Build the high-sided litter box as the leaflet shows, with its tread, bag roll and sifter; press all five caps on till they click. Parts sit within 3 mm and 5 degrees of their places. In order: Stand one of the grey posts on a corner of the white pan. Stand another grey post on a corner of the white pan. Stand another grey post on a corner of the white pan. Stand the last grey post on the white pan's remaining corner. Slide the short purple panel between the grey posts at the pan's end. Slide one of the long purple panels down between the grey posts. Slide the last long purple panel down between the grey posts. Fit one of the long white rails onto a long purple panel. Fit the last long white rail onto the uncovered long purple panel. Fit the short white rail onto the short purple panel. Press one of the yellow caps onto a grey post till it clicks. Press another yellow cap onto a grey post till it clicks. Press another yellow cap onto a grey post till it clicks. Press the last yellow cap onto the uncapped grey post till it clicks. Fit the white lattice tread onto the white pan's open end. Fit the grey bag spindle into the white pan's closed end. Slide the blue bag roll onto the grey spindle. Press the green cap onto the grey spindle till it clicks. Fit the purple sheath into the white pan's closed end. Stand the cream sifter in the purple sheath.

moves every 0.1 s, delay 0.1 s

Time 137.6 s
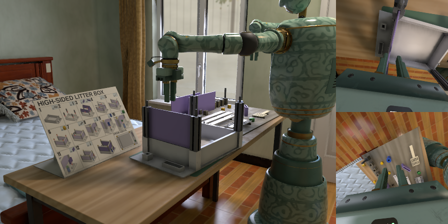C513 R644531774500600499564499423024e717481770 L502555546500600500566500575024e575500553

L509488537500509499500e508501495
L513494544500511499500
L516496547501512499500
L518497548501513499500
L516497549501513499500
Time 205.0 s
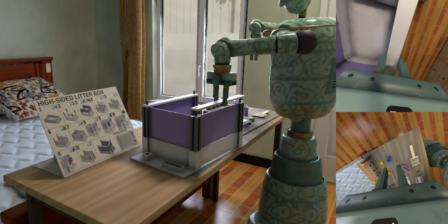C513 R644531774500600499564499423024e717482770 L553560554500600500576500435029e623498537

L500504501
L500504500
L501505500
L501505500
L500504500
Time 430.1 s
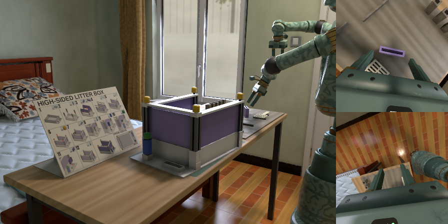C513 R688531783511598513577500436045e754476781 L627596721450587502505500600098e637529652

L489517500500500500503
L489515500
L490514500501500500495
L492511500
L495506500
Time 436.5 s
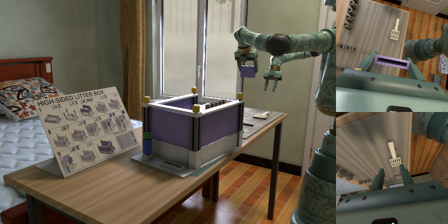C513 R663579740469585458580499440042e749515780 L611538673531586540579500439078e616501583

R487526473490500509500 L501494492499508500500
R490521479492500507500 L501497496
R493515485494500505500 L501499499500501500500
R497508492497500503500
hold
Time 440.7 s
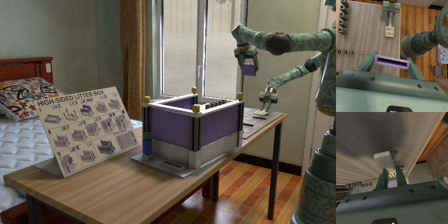C513 R651607722459571443581500441021e739538767 L611536670536586536571500430078e616500583

R505460513509501492500
R507462517511501490500
R507464518512501489500e489460513
R508464519513501488500e487460510 Le500496499
R509465520514501488500
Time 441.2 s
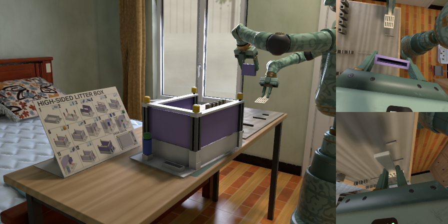C513 R654584731471587460579499439021e737519776 L611536670536586536571500430078e616501583

R509465520514501488500
R509465519514501488500
R508466519513501488500 L500499499
R508468520514501488500
R508470519514501487500
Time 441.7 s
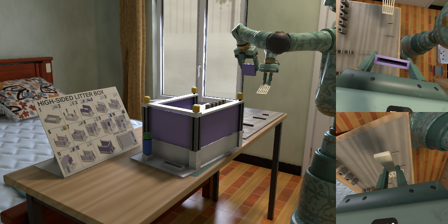C513 R659566742490598484577497436021e731500778 L611536670536586536571500430078e616499582

R510471518514501487500
R512471517514501488500
R512470517514501488500
R512469518514501488500
R511469517514501488500
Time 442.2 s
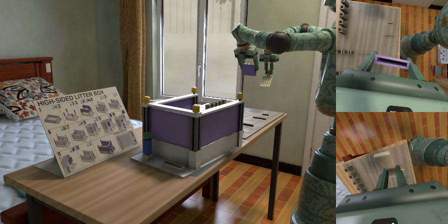C513 R664552751510599508575497434021e725482774 L611535670536586536571500430078e616499582

R510469517514501488500
R509469516514501488500
R509469516514501488500
R509470517513501488500
R510470517513502488500
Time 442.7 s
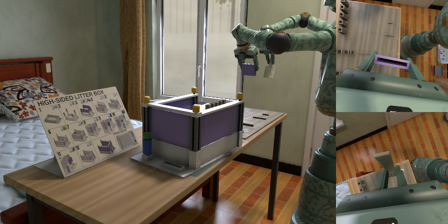C513 R670535760531590532573498432021e719466765 L611535670536586536571500430078e616499582

R509471515513501489500
R508473513512501490500
R507479510509501492500
R505485507506500495500
R503492504503500497500
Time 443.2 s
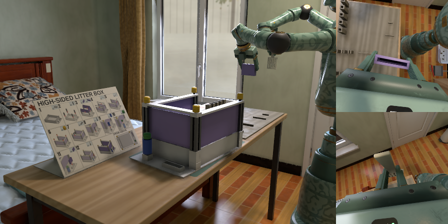C513 R675520769549573549571499430021e715455754 L611535669536586536571500430078e616499582

hold
hold
hold
B500502500
B500505500
B501508500
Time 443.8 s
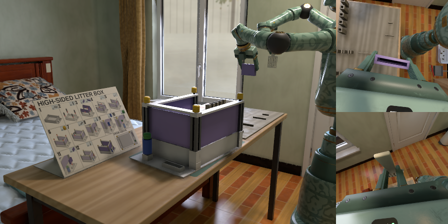C513 R675519769550571550571499430021e714453752 L611535669536586536571500430078e616499582

B502511501
B502514501
B502518501
B502521501
B502524500
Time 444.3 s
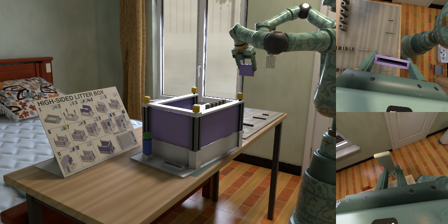C513 R671519765550571550571499430021e709454747 L607535665536586536571500430078e612499577

B503528501
B504531501
B504533501
B504536501
B504539502
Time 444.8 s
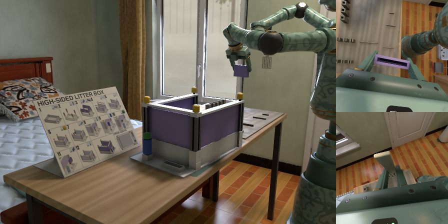C513 R659519752550571550572499430021e699454735 L596535651536586536571500430078e601499564

R500499499 B504542502
B504544502
B505546502
B505548501
B505551501
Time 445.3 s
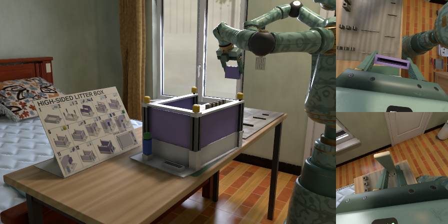C513 R645519735549571550572499431021e683454717 L582535634535586537572500431078e587499545

B506553502
B506554503
B506556502
B506557502
B506558502
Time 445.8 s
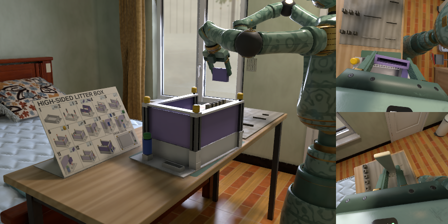C513 R623519710549571551573499431021e663454694 L561535609535586537572500431078e568499521

B506560502
B507562502
B507562503
B507563503
B507562502
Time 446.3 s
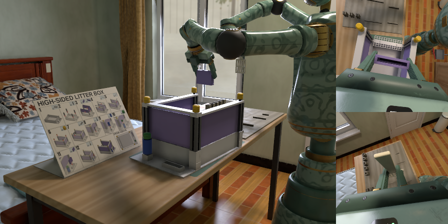C513 R600519683548571551573499432021e640454668 L540535582535586537573500432078e547499494

B506563502
B506564502
B507563502
B507563503
B507562503
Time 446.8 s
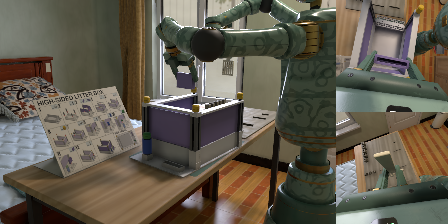C513 R578519655548571552574499433021e617454640 L518535553534586538574500432078e526499466

B507563502
B506561502
B506561502
B506559502
B506558502
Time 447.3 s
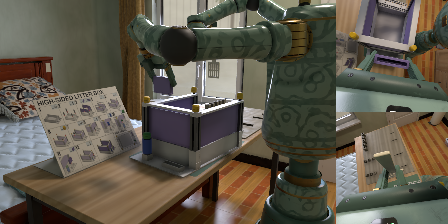C513 R555519628548571552574499433021e595454613 L496535525534586538574500433078e505499438

B506556503
B506555502
B506553502
B505551502
B505549502
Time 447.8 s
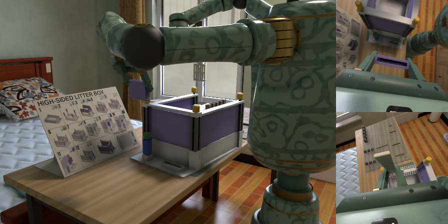C513 R537519605547571552575499434021e575454588 L478535502534586538575500434078e486499413

B505547502
B505544502
B505542501
B504539501
B504536501
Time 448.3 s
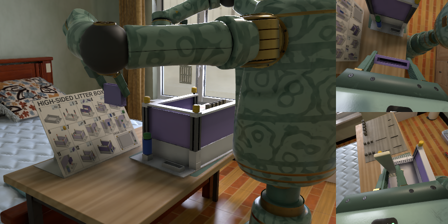C513 R518519582547571553575499434021e559454568 L461535478534586538575500434078e471499392

B504534501
B503531501
B503527501
B503525501
B502522501
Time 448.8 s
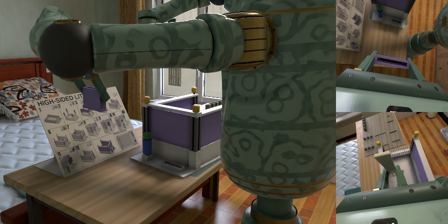C513 R507519567547571553576499435021e547454553 L450536463533586539575500434078e461499377

B502519501
B502515501
B501511501
B501508500
B501505500
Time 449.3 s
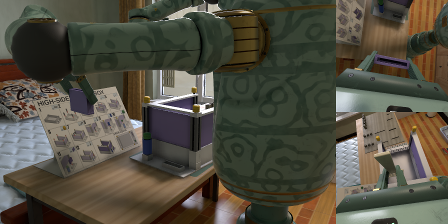C513 R501519559546571553576499435021e541454545 L444536455533586539576500435078e455499369

hold
hold
hold
hold
hold
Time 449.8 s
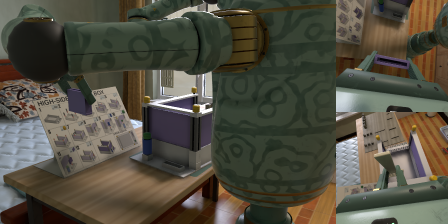C513 R500519558546571553576499435021e540454544 L443535454533586539576500435078e454499368

L506505507
L514511516
L521516524
L525520529
L526524531
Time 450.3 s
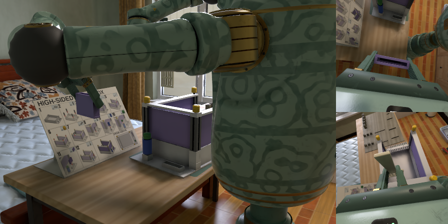C513 R500519558546571553576499435021e541454544 L449540461533586538576500435078e453502371

L526526530
L528526530
L530526531
L529525533
L527525533
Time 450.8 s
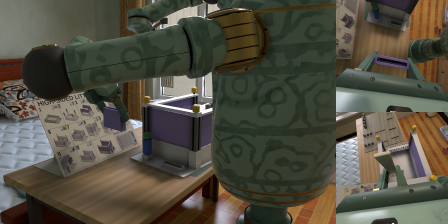C513 R500519558546571553576499435021e541454544 L464554478533586538576500435078e451510384

L528524532
L530523530
L529524530
L527525531
L527525531500500500500
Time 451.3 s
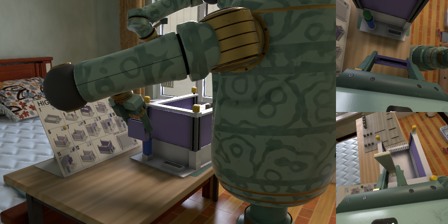C513 R500519558546571553576499435021e541454544 L479568495533586538576500434078e453519402

L526524531
L527525531e514513535
L528526530
L528528527500500501500
L527529524
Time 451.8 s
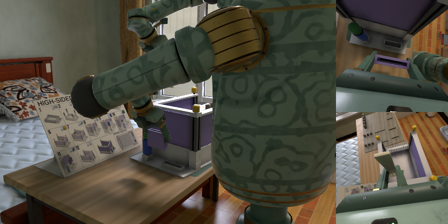C513 R500519558546571553576499435021e540453544 L493580511534586538575499434078e460527421

L523528520
L519525517
L514521513
L508515509
L504507505
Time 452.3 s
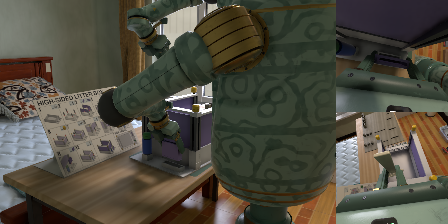C513 R500519558546571553576499435021e540453544 L506596523534586537575499434078e471536433

L501502501
hold
hold
L500502500
L500504501
